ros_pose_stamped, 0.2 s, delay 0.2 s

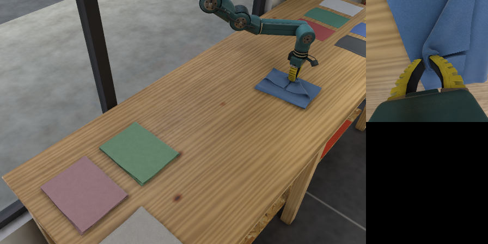R 324 221 23, -1 -1 -100, 8 -100 1, 13. Base. Camera 834 -1114 1026, -49 52 -70, 74 68 -1
pose: {position: {x: 0.3243, y: 0.2206, z: 0.0227}, orientation: {x: 0.999, y: 0.040, z: -0.005, w: 0.004}}
gripper: {position: 0.0126}
base: {forward: 0.0000, left: 0.0000, turn_left: 0.000}

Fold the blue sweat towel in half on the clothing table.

pose: {position: {x: 0.3152, y: 0.2125, z: 0.0671}, orientation: {x: 0.999, y: 0.036, z: -0.002, w: 0.004}}
gripper: {position: 0.0688}
base: {forward: 0.0000, left: -0.0001, turn_left: 0.000}
